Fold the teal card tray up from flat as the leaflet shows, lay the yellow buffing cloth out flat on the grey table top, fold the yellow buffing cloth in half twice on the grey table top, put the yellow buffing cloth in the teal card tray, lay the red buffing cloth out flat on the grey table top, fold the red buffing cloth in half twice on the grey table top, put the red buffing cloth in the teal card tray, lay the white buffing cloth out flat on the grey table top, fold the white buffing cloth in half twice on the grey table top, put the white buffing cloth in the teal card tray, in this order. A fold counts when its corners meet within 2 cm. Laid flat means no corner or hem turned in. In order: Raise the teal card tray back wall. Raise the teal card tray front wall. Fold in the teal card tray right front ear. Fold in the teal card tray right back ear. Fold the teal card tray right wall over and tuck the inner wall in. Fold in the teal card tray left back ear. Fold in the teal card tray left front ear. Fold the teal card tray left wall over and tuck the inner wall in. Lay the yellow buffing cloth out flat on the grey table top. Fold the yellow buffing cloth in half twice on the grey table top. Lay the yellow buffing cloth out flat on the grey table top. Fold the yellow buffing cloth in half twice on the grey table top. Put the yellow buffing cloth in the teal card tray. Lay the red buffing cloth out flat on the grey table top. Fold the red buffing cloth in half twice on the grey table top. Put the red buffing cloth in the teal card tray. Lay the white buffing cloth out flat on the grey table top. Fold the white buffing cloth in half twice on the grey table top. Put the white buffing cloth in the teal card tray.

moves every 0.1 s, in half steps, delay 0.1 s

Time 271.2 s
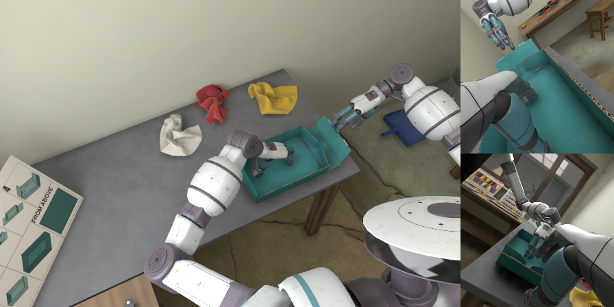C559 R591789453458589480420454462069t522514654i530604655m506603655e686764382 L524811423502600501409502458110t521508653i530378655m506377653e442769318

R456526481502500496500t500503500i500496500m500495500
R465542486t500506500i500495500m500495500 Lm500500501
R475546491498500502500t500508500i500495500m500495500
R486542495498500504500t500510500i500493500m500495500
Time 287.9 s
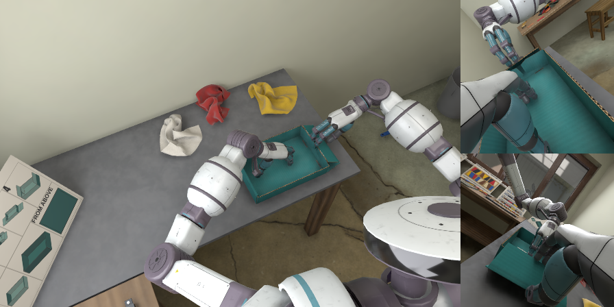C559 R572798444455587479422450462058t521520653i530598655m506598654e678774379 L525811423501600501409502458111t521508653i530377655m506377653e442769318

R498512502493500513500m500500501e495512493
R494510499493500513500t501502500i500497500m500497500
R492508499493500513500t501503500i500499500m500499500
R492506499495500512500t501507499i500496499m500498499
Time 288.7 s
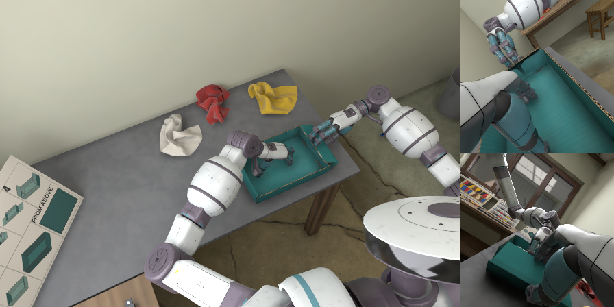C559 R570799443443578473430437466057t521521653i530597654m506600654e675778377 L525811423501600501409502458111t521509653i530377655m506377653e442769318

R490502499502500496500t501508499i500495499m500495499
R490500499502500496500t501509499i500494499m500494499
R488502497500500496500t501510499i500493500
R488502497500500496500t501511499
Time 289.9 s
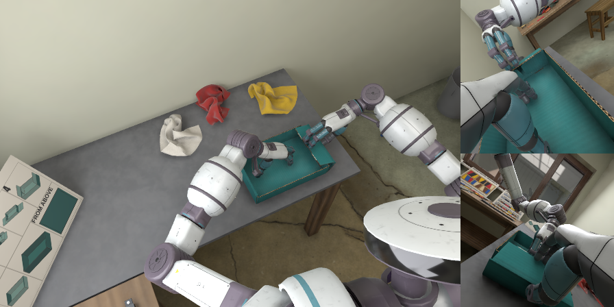C559 R565798441452585478423447463055t521523653i530596654m506600655e675776379 L525811423501600501409502458111t521509653i530377655m506377653e442769318

R484510496501498494500t502519497i500487498
R486510497500498496500i500486498m501490498
R486512497500500498500t502520497i500485498
hold
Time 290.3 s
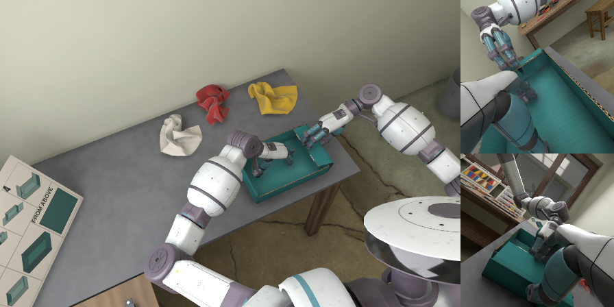C559 R564798440456588480421452462055t521523652i530597654m505600655e675775380 L525811422501600501409502458111t521509653i530377655m506377653e442769318

Rt502522496i499484497m500489497
hold
Rt502524496i499483497m500488497
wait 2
R494510501495500506500
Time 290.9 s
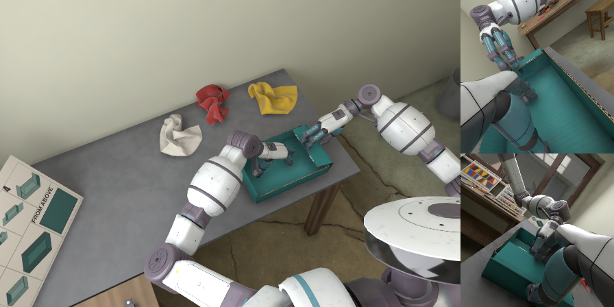C559 R563798440457588480420453462055t521523652i529597655m505600655e675775380 L525811422501600501409502458111t521509653i530377655m506377653e442769318

R496508502495500510500t502521496i500484497
R498506504493500513500t502520497i500485498m501489498
R498504504492500515500t502516498i500488498m501491498
R500502504492500515500t501514498i500489498m501492498
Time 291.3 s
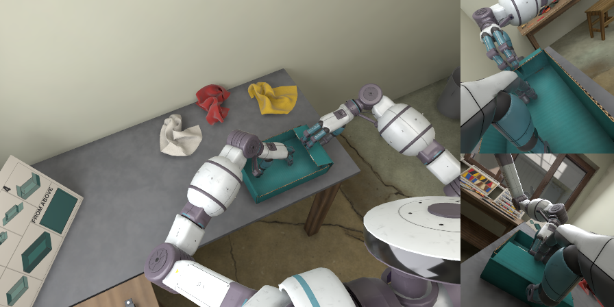C559 R563797440451584477424446464056t521522653i530597655m506600655e675777379 L525811422501600501409502458111t521509653i530377655m506377653e442769318

R500502504493500513500t501508499i500494499m500496499e495508493
R502502504491500513500t500502500i500499500m500499500
R502502504493500513500t500502500
R498502504495500512500t500500501
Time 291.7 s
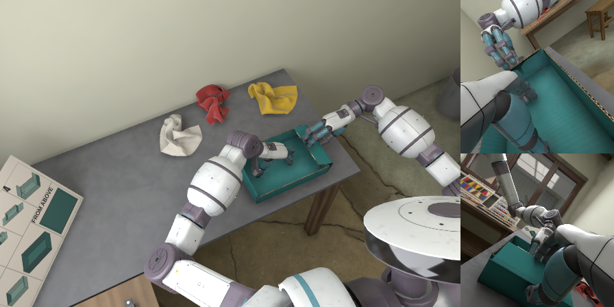C559 R564796440445579474428439466058t521521653i530597655m506601655e674778378 L525811423501600501409502458111t521509653i530377655m506377653e442769318

R494502503495500508500t500504500i500497500m500498499
R492504501t500509499i500495499m500497499
R492504499498500504500t501514498i500492499m500495499
R492506499t501515498i500490499m500494499
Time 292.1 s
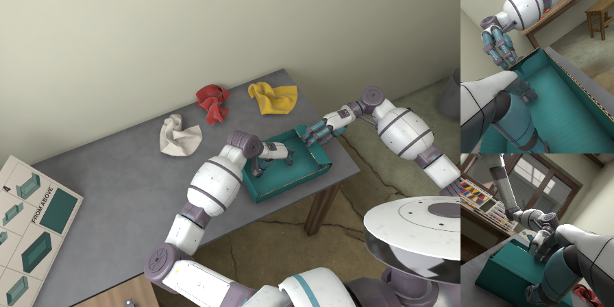C559 R563796440441576472431435467058t522520653i530597655m506601655e673780377 L525811423501600501409502458111t521509653i530377655m506377653e442769318

R492506501498500504500t501517498i500489499m500493499
R492506501
R492508501
hold
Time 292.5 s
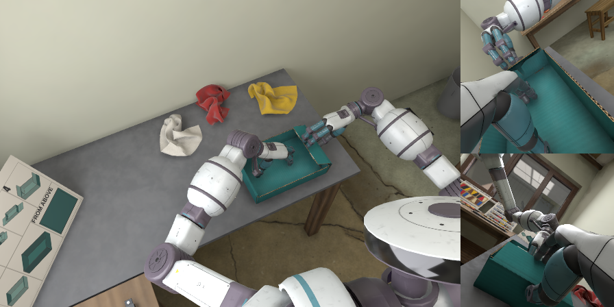C559 R563796440441575472432434468058t522521653i530598655m506601655e672780377 L525811422501600501409502458111t521509653i530377655m506377653e442769318

hold
hold
R494508499
R492508499t501518497i499487498m500492498
R490508499500500500500t501520497i499486498m500491498
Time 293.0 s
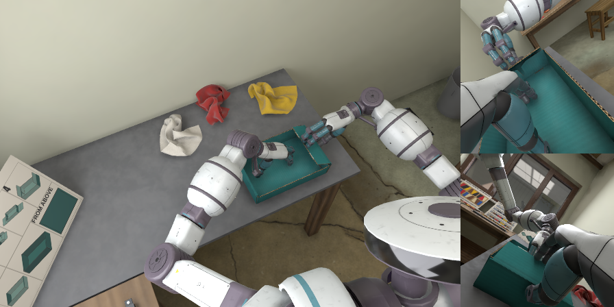C559 R562796439441576472432434468058t521521653i530598655m506602655e672780377 L525811422501600501409502458111t521509653i530377655m506377653e442769318

R488508497t501521497i500485498m500490498
R488510497500500496500t501522496i500483497
R490510499503500492500t502524496
R492512499505500490500i500482497m501489498
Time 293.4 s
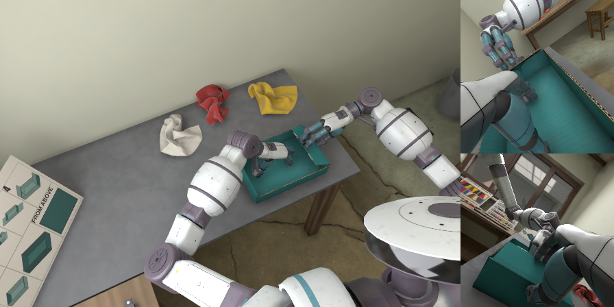C559 R561796439443578473429437467058t521521653i530598655m506602655e672780377 L525811422501600501409502458111t521509653i530377655m506377653e442769318

R492512499505500488500t502525496
R492512499505500488500t502525495i500481496m500488497
R492514499505500488500
R492514499505500488500
